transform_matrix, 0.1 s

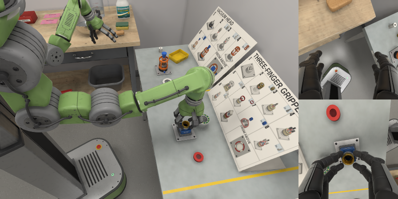R 500 -355 74, 0 0 -100, -85 53 0, 23, tips 18 -19 147, 18 20 146, -18 20 147, -18 -20 146. L 458 353 138, 35 -3 -94, 59 -77 25, 126, tips 18 74 147, 18 -74 147, -18 -74 147, -18 74 147. Base. Camera 152 -595 690, 36 54 -76, 83 -56 0
right matrix: -0.534 -0.845 -0.003 0.500 -0.845 0.534 0.002 -0.355 0.000 0.003 -1.000 0.074; gripper: 0.023; thumb: 0.018 -0.019 0.147; index: 0.018 0.020 0.146; middle: -0.018 0.020 0.147; ring: -0.018 -0.020 0.146
left matrix: 0.724 0.594 0.349 0.458 0.643 -0.766 -0.029 0.353 0.250 0.246 -0.937 0.138; gripper: 0.126; thumb: 0.018 0.074 0.147; index: 0.018 -0.074 0.147; middle: -0.018 -0.074 0.147; ring: -0.018 0.074 0.147
base: 0.000 0.000 0.000

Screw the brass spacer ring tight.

right matrix: -0.040 -0.999 0.001 0.500 -0.999 0.040 0.001 -0.355 -0.001 -0.001 -1.000 0.075; ring: -0.018 -0.019 0.146
left matrix: 0.724 0.594 0.349 0.458 0.642 -0.766 -0.029 0.353 0.250 0.245 -0.937 0.138
